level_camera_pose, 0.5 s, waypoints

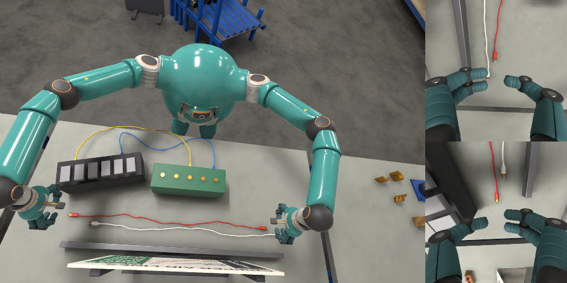R -385 758 99, 0 100 0, -6 0 -100, 23, tips 0 -21 129, 12 20 131, -12 20 131. L 374 757 61, 0 100 0, 4 0 100, 23, tips 0 21 130, 12 -20 131, -12 -20 131. Base. Camera 924, 15 88 45, 99 -17 0
R404690275500600500494500400023t500500500i500500500m500500500 L593689265500600500504500600023t500500500i500500500m500500500 B500500500

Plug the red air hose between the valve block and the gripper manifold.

R404717274500600500494500400023t500499500 L594717265500600500505500600023i500499500
